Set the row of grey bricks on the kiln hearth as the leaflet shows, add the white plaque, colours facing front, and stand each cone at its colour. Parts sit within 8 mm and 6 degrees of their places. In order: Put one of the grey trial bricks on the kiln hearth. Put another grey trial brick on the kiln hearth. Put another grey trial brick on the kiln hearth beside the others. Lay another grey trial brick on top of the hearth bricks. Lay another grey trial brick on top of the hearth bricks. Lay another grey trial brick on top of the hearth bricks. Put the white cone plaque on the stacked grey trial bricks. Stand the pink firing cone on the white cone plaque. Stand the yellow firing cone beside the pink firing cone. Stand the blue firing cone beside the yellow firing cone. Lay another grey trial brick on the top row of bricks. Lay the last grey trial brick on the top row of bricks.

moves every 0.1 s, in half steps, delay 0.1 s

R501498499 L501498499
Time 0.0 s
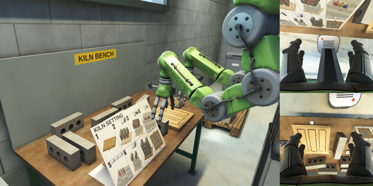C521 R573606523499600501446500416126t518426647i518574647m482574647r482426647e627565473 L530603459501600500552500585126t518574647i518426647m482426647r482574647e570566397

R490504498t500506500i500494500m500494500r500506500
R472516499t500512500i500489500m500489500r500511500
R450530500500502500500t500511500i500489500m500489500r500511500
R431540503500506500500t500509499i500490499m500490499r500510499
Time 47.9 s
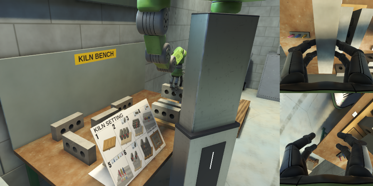C521 R631618565500600502400500491057t519464646i518537646m482536647r482463646e601574495 L571615583498600499444498418043t518528646i518469646m482469646r482528646e538554514

L500502498
L501496496
hold
hold
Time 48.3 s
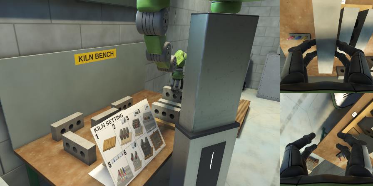C521 R630618564500600502400500491057t519464646i518537646m482536647r482463646e601574495 L572618583499600499444499417043t518528646i518469646m482469646r482528646e538554514

hold
hold
hold
B501498500
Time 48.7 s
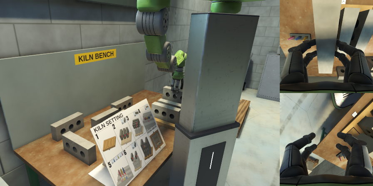C521 R631618565500600502400500491057t519464646i518537646m482536647r482463646e601574496 L572618583499600500443499418043t518528646i518469646m482469646r482528646e538554513

B501496500
hold
hold
hold
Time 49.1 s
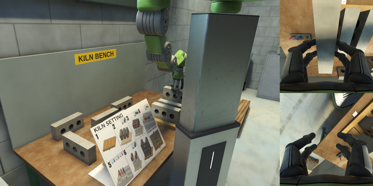C521 R631618565500600502400500491057t519464646i518537646m482536647r482463646e602574496 L573618584499600500444499417043t518528646i518469646m482469646r482528646e539554514

hold
hold
hold
hold
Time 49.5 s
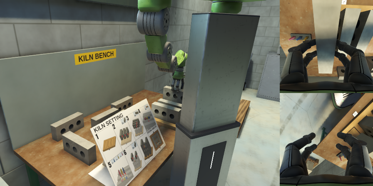C521 R631618565500600502400500491057t519464646i518537646m482536647r482463646e601574496 L573618583499600500443499418043t518528646i518469646m482469646r482528646e539554514

hold
R501502496 L501492496
R499512496e502516502 L499504496e500512502
R497528495e502532502 L497520495e502530502
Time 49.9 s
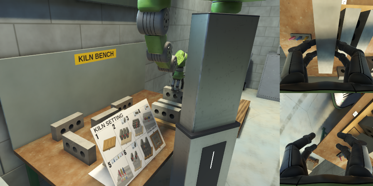C521 R631619565500600502400500491057t519464646i518537646m482536647r482463646e601574496 L573618584499600500444499417043t518528646i518469646m482469646r482528646e539554514

R497540495e502542502 L497532495e501540504
R498540498e502542502 L498530498e501538504
R501532496e501538504 L500520498e501532504
R501516496 L500504498e501518504
